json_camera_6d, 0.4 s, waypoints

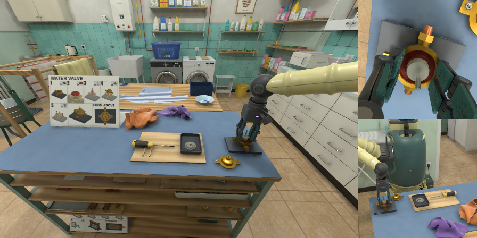R 311 72 616, 0 84 55, -100 -4 6, 47. Camera 475, 0 -84 -55
{"arm": {"position": [0.311, 0.072, 0.616], "rotation": [-0.078, 0.547, -0.833, -0.997, -0.044, 0.064], "gripper": 0.047}}

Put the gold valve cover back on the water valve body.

{"arm": {"position": [0.311, 0.065, 0.611], "rotation": [-0.078, 0.549, -0.832, -0.997, -0.044, 0.064], "gripper": 0.047}}
